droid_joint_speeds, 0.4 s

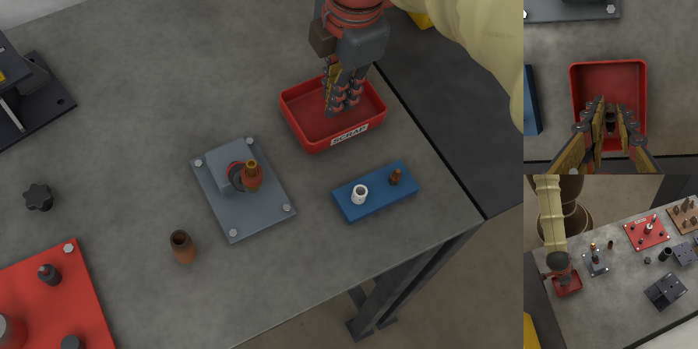R joints -3 50 19 54 0 56 -105, 797 47 45, 0 1 -100, 95 31 0, 16. Torso joints 256. Camera 366 206 714, 43 -5 -90, -14 -99 -1

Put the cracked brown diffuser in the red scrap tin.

[0.00, 0.04, 0.01, -0.01, 0.00, -0.04, 0.00, 0.91, 0.000]
